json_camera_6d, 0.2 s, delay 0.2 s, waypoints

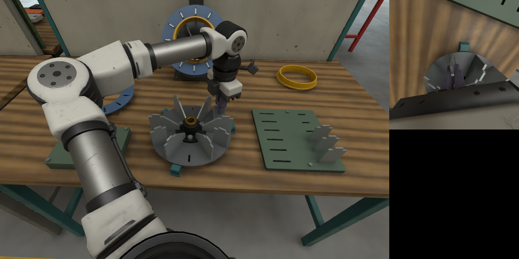R 83 -68 627, 0 68 74, 47 65 -60, 5. Base. Camera 500, 0 -68 -73
{"arm": {"position": [0.083, -0.068, 0.627], "rotation": [0.883, -0.343, 0.320, 0.469, 0.652, -0.596], "gripper": 0.005}, "base": [0.000, 0.000, 0.000]}

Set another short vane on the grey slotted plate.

{"arm": {"position": [0.083, -0.066, 0.628], "rotation": [0.883, -0.343, 0.319, 0.469, 0.652, -0.596], "gripper": 0.000}, "base": [0.000, 0.000, 0.000]}
